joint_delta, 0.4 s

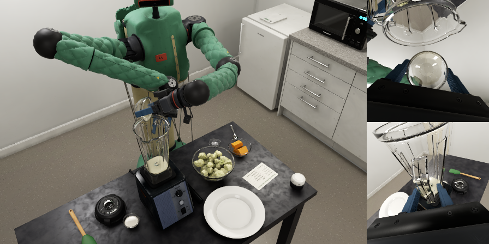R joints -38 134 36 132 54 -89 -56, 702 -365 360, 62 -60 -50, -69 -72 0, 44. L joints 92 -14 -58 47 -51 88 94, 752 -439 543, -61 -67 -43, 56 -74 36, 90. Torso joints 763. Camera 1597 -787 1267, -65 39 -66, 54 84 -4

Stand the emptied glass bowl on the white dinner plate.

R531496519532546488495516 L570489448461442567437485 T499
